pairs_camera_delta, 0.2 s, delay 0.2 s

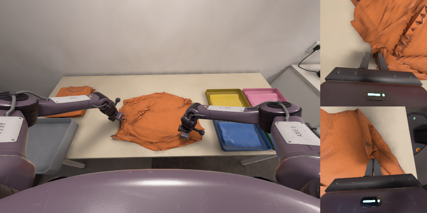R 158 199 784, 1 57 82, -34 77 -53, 2. L -298 92 839, 1 42 91, 92 35 -18, 24. Base. Head 0 55. Camera 791, -1 -57 -82

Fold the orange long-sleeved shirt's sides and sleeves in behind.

R: position x=+0 y=+0 z=+0 grip=+3 | L: position x=+19 y=+1 z=-45 rotation rx=-2.2 ry=+4.7 rz=+9.6 grip=+3 | base forward=+0 left=+0 turn_left=+0.0
